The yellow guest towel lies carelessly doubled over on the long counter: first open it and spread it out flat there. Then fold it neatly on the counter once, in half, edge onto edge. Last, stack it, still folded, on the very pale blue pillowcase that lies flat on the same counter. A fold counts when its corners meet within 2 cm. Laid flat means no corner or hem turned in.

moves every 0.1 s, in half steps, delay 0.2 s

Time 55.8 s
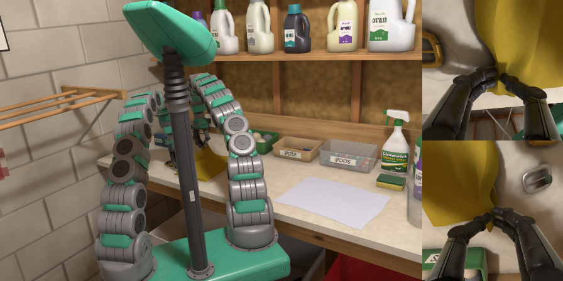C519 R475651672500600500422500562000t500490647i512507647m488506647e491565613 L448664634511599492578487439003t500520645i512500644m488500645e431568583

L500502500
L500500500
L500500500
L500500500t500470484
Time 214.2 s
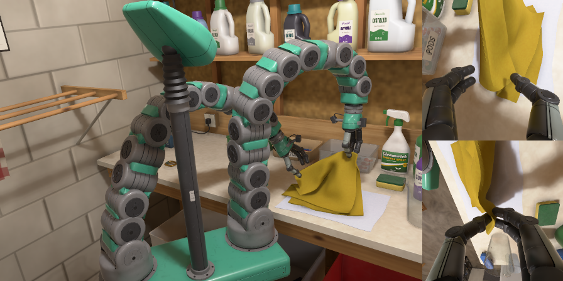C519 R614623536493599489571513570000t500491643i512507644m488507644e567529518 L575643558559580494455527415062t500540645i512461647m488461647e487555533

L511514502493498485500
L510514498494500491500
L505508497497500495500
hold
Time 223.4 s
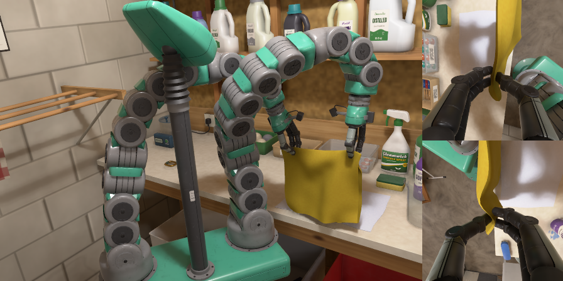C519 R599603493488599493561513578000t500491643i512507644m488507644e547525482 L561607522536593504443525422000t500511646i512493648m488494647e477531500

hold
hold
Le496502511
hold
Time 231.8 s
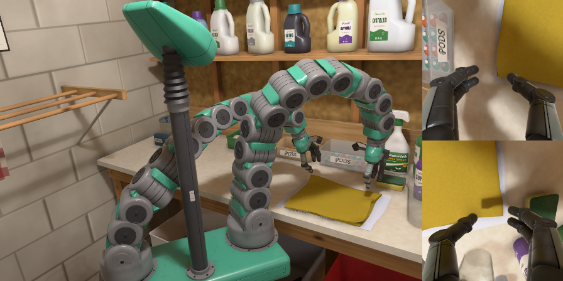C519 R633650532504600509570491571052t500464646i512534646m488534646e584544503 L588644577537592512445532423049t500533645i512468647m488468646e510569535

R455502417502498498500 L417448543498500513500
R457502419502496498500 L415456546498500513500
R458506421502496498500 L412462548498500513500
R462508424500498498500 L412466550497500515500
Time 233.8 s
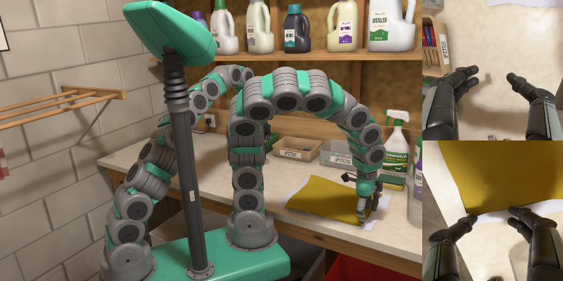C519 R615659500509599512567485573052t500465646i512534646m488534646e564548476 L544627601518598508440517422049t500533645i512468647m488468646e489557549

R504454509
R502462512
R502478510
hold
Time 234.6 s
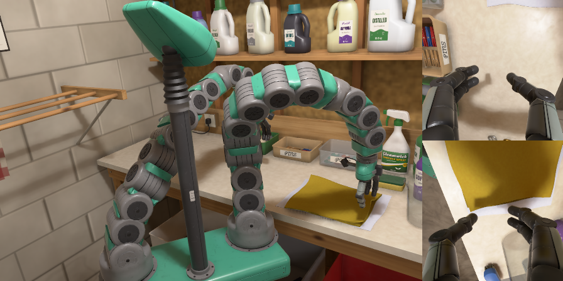C519 R615648502509599512567485573052t500465646i512534646m488534646e560543477 L544627601518598508440517422049t500533645i512468647m488468646e489557549

R496488572488496513500t500505500 L504520469492506489500
R493490589485494515500t500505500i500495500m500495500 L506528458489508488500
R491490596485494515500t500505500i500495500m500495500 L509532451487510486500
R487492597487494515500t500502500i500499500m500499500 L510534447487510484500
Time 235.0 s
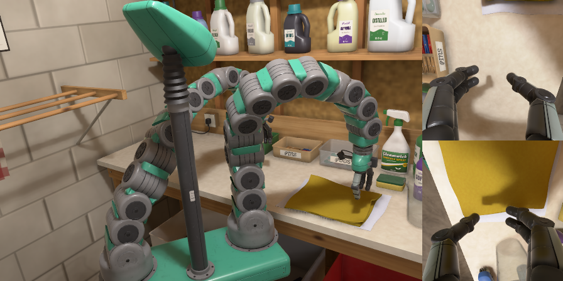C519 R614646517500600503565497576043t500469646i512530646m488530647e567540493 L545631595524597503438518424049t500533645i512468647m488468646e483556549

R483496599487494515500t500509498i500494499m500494499e534494609 L512532449486510482500
R481500598487494517500t500502500i500498500m500498500e533500612 L513536444485512485500
R481500596487494515500t500507498i500495499m500495499e529506604 L516538446486510482500
R476502593489494515500t500498501i500500501m500500501e526510597 L515538444486510482500
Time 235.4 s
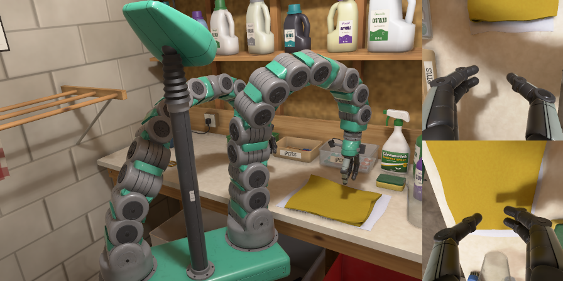C519 R610645538488599492561514578032t500476645i512525646m488525646e575538517 L548638582535593491434518427049t500533645i512468647m488468646e476558550

R475504587489494515500 L518532445486510482500
R474506583490494512500 L520530445487510484500
R471512579490494512500 L525528450488510482500
R473514579492494512500 L529532449488510482500e486544511
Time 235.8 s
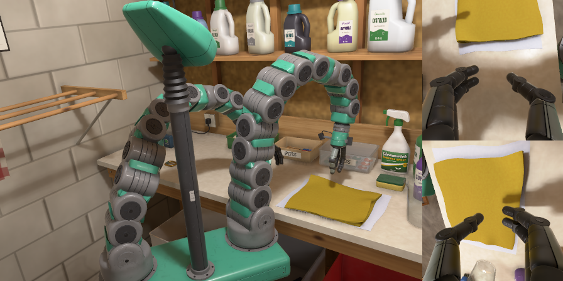C519 R604645557479596482555527579033t500475646i512525647m488525647e579541538 L553646570546587480431520430049t500533645i512468647m488468646e471563552

R470518575492494512500 L530536445489510484500e492550510
R469526569492496512500 L532540447491508484500
R477530546495498507500 L529540460493504487500
R483534518 L521538473495502495500
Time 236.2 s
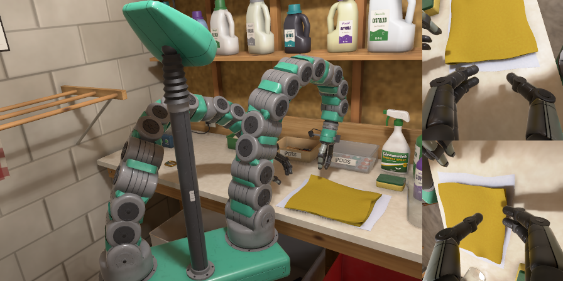C519 R598649574471592474548538579034t500474646i512525647m488525647e582547557 L560653558554578470429524434049t500533645i512468647m488468646e470573554

R490538502500500502500 L515534485498502498500
R495538497 L509528492
R497532496 L504522497
R497522496 L502516498
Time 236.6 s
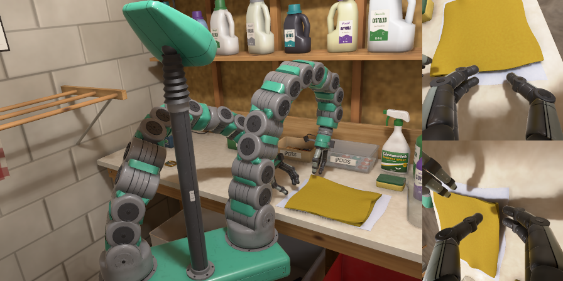C519 R595657576470591473547539579034t500474646i512525647m488525647e583551561 L563661554556576467429524434049t500533645i512468647m488468646e473578554

R497516496 L500514498
R497514496 L500512500
L500506500
hold
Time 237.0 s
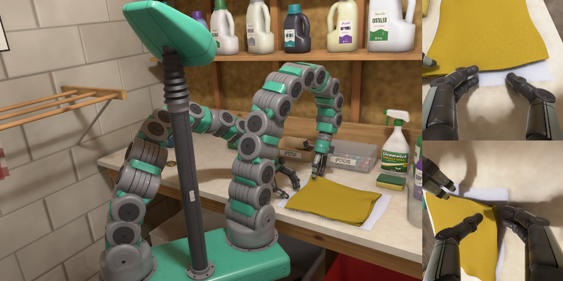C519 R594661575470591473547539579034t500474646i512525647m488525647e584553561 L564664554556576467429524434048t500533645i512468647m488468646e473580554

hold
Rt500505500i500494500m500494500
R500502500
Rt500505500i500494500m500494500
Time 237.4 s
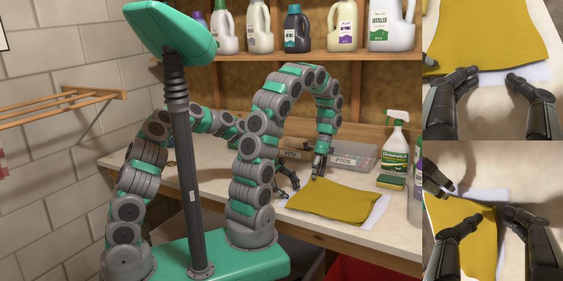C519 R594662575470591473547539579032t500475646i512524647m488524647e584553561 L564664554556576467429524434048t500533645i512468647m488468646e474580554

Rt500505500i500494500m500494500
Rt500505500i500494500m500494500
Rt500505500i500494500m500494500 Lt500501501
Rt500505500i500494500m500494500
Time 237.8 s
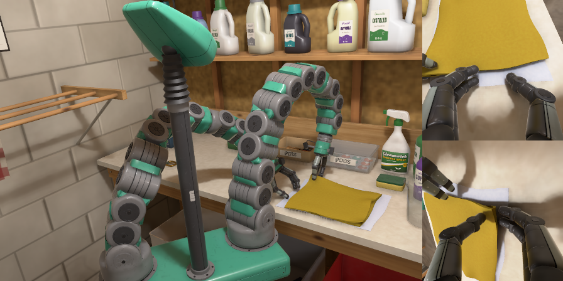C519 R594662575470591473547539579018t500481646i512517647m488517647e584554561 L564664554556576467429524434048t500533645i512468647m488468646e474580554

Rt500505500i500494500m500494500
Rt500505500i500494500m500494500
Rt500505500i500494500m500493500
Rt500506499i500494499m500493499
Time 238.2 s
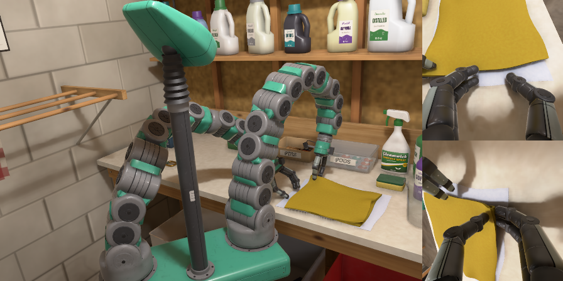C519 R594662575470591473547539579006t500487646i512510647m488511647e584554561 L564664554556576467429524434048t500533646i512468647m488468646e474580554

Rt500507499i500493499m500493499
Rt500503499i500493499m500492499
Ri500492499
Rt500510496i500492497m500492497
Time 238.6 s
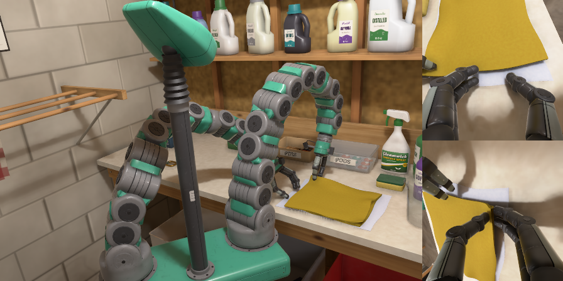C519 R594662575470591473547539579003t500487647i512508648m488508648e584554561 L564664554556576467429524434048t500533646i512468647m488468646e474580554

Rt500524489i500484492m500483491
Rt500535480i500476485m500475485
Rt500537477i500473483m500473483 Lt500502500
hold
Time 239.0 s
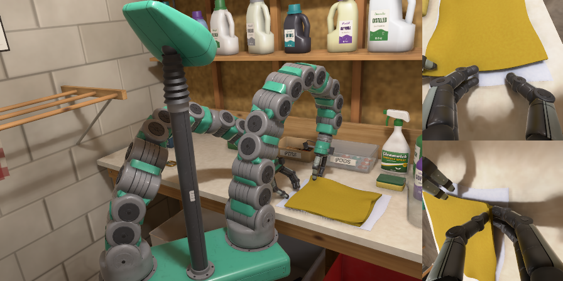C519 R594662575470591473547539579001t500487647i512506648m488505648e584554561 L564664554556576467429524434048t500533646i512468647m488468646e474580554

R500502500
Ri500474484 Lt500502501
R500502498
hold
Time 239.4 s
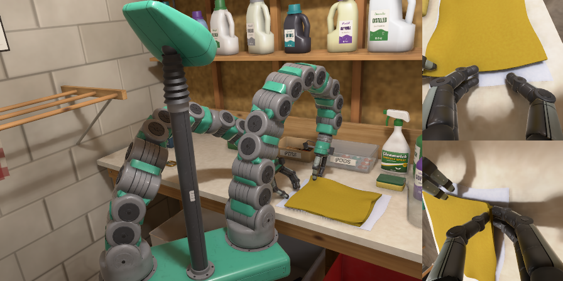C519 R594662575470591473547539579000t500488647i512505648m488505648e584554561 L564664554556576467429524434048t500533645i512468647m488468646e474580554

R500502500
hold
R500504500
hold
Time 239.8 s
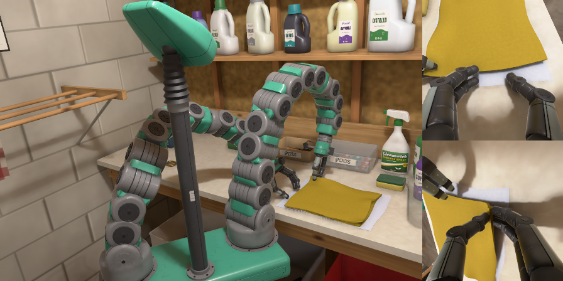C519 R594662575470591473547539579000t500488647i512506648m488505648e584554561 L564664554556576467429524434048t500533646i512468647m488468646e474580554

R498502498
R498504498
hold
R500502500
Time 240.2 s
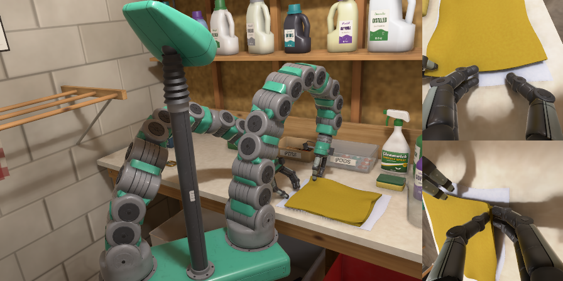C519 R594663575470591473547539579000t500488647i512506648m488505647e584554561 L564664554556576467429524434048t500533646i512468647m488468646e474580554

R502502502
R503502504
R503502505 Lt500503500
R506502509
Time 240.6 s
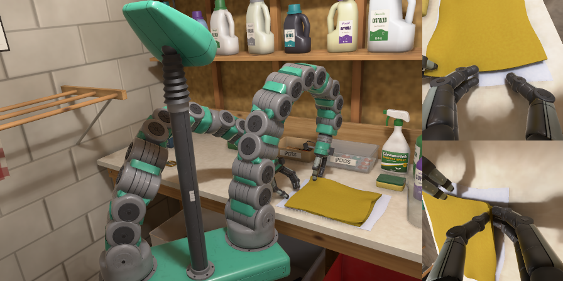C519 R594662575470591473547539579000t500488647i512506648m488505647e585554561 L564664554556576467429524434048t500533646i512468647m488468646e474580554

R508504509
R508504509
R506502509
R504502507
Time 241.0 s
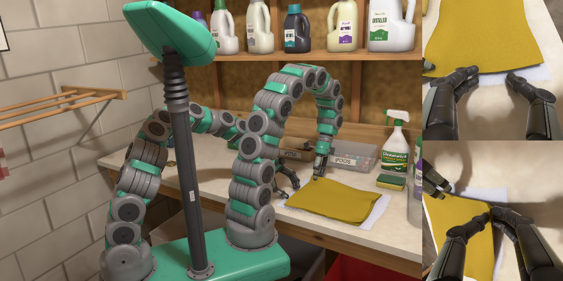C519 R596663576469591473547539579000t500488647i512506648m488505647e586555563 L564664554556576467429524434048t500533645i512468647m488468646e474580554

Lt500503501
hold
R502502502
hold
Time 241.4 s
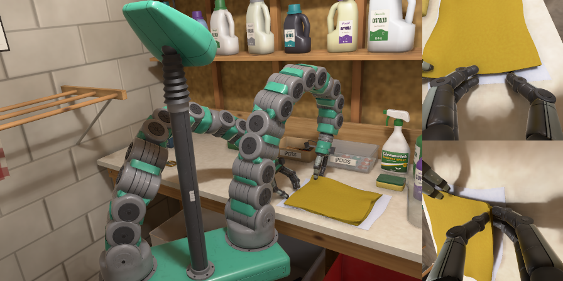C519 R596663577470591473547539579000t500488647i512506648m488505647e586555563 L564664554556576467429524434048t500533645i512468647m488468646e474580554

R503502504507500494500t500531481i500477487m500477487
R503502505514500489500t500514491i500494494m500494494
R504500507521500483500t500493498i500513499m500513499 Lt500503501
R504500507525500481500t500485499i500519499m500520499
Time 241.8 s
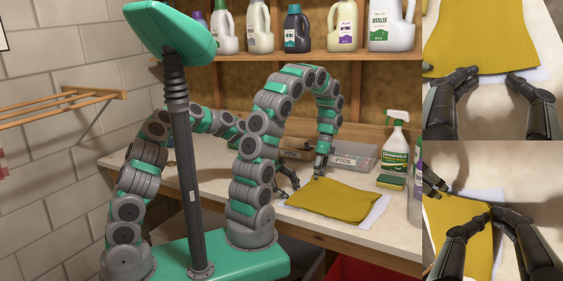C519 R597663578473594477549534580001t500488646i512506648m488506647e584553561 L564664554556576467429524434048t500533645i512468647m488468646e474580554

R506498509527502480500t500483501i500520500m500521500
R504496509527502480500t500486501m500514500
R506496511525500481500t500495500i500506500m500505500
R506498509521500483500t500499500i500501500 Lt500503501
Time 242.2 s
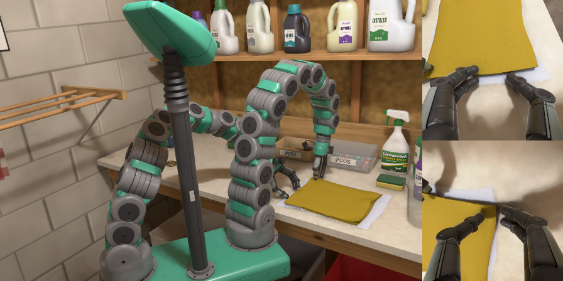C519 R598663580487599495553511584036t500473646i512526647m488526646e577548550 L564664554556576467429524434048t500533645i512468647m488468646e474580554

R506496509518502486500t500502500i500498500
R504498509513502491500
R504502509507500494500i500499500
R506502509
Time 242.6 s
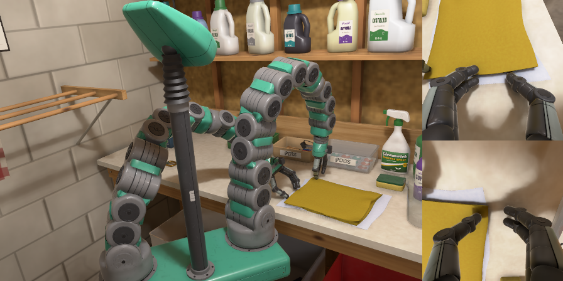C519 R599662583497600508554494584037t500472645i512526647m488526646e573547544 L564664554556576467429524434048t500533646i512468647m488468646e474580554

R506502509
R501504506
R498504502
hold
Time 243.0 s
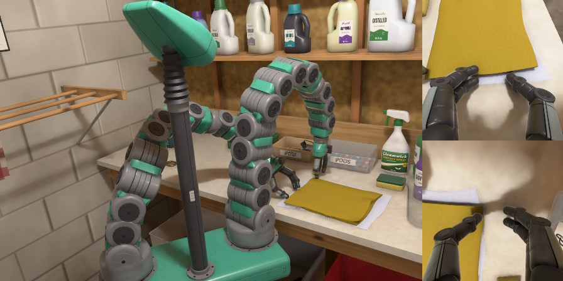C519 R600663585498600509553493584036t500473645i512526647m488526646e573547545 L564663554556576467429524434048t500533646i512468647m488468646e474580554

hold
R500482500 L496492503
R500466500 L489478506500500498500
R500460500 L467472517491498494500t500501500
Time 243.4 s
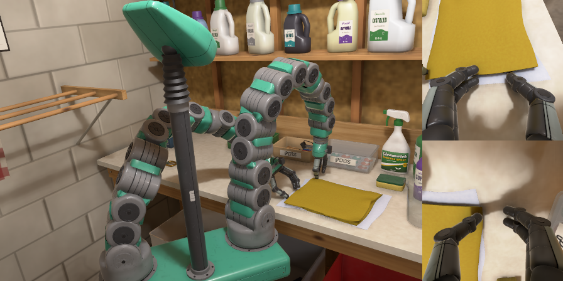C519 R600661585499600509553493584036t500473645i512526647m488526646e573546544 L563663554556576467429524434050t500534646i512468647m488468646e473580554

R502458500 L442476526482496491500t500498499e434500536
R502460500 L427486533478494490500e423506544
R505462495500500502500 L419494533473496489500e420516547
R514464481501502504500 L415500533476496491500e423518544
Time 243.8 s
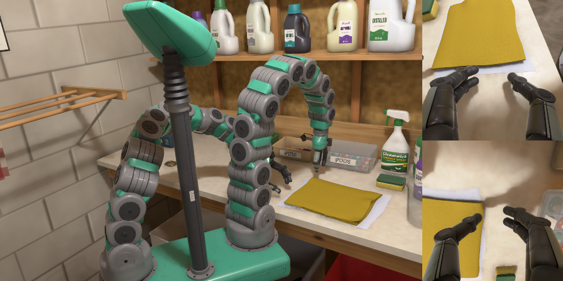C519 R600653584498600510553493584036t500473645i512526647m488526646e570542541 L552658558561569461432520430049t500534646i512468647m488468646e460579561

R522466469501504504500 L418504529478498492500e426522537
R522476467499504506500 L431506520482498493500e442518528
R519484472499504504500 L447506513487500496500e459510520
R511492484 L471502508
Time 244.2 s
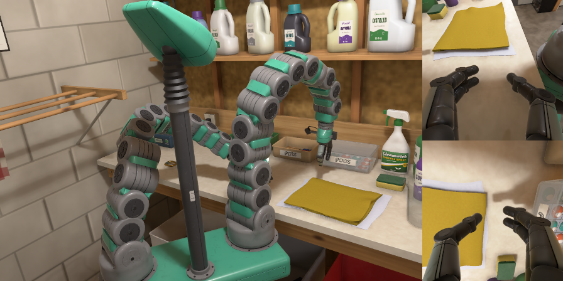C519 R604645579495599510555494583036t500473645i512526647m488526646e572539534 L535658564567558453436514425049t500533645i512468647m488468646e444584568

R503498493
L498500502498500500500
hold
R498500500t500497500i500503500m500503500 L502500500
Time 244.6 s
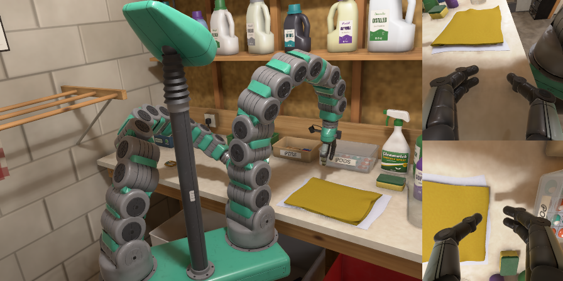C519 R606644577495599510556494582036t500473645i512526647m488526646e572539532 L532658565567556451435512425049t500533645i512468647m488468646e441584570

R489502496496506499500t500491500i500509500m500508500 L512498489504500501500
R478506492493512497500t500486500i500514500m500514500 L520498480511502502500
R471510489493514495500t500483500i500517500m500517500 L527498474513502502500
R469512488493514495500t500482500i500518500m500519500 L533496471513502504500
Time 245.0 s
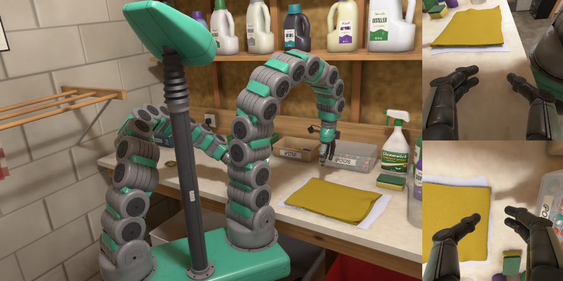C519 R603645576497600508560496580049t500466646i512533647m488533646e569538534 L534658562566558453435514425049t500533645i512468647m488468646e443582568

R471512487493514495500m500513500 L534498469513502504500
R473514489495510495500 L534500469513502504500
R475516489495506497500 L533500473513500504500
R475516489 L532498475511502504500
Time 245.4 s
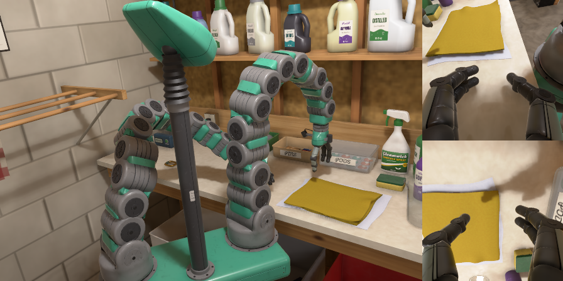C519 R597648573501600503567497574083t500449646i512550647m488550647e560538537 L542658556564564457433519428049t500533645i512468647m488468646e450577563

R480516492 L530500476511502504500
R484514493 L529500480511500502500
R484516493 L527500480509502504500
R484518493 L527502480509502504500
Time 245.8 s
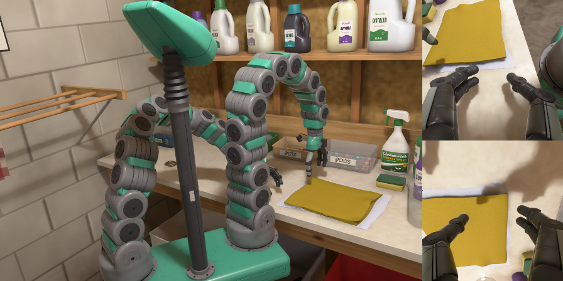C519 R592651571502600502568497573085t500448646i512550647m488550647e557539537 L548658551562569463432523431049t500533645i512468647m488468646e458573558

R486522493 L527502480509502504500
R491524494 L525504481507502503500
R496522499 L518508488504500501500
R498520500 L511512494
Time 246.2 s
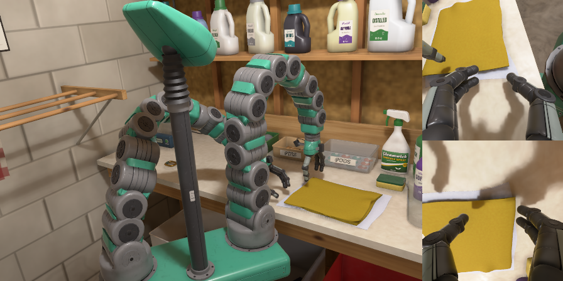C519 R589656569502600502568498573085t500448646i512550647m488550647e557540538 L554659547558574466429525434049t500533645i512468647m488468646e466570553

R500520500 L507514494
R500520500 L503516495
R500518500 L502516498
R500512500 L500512498
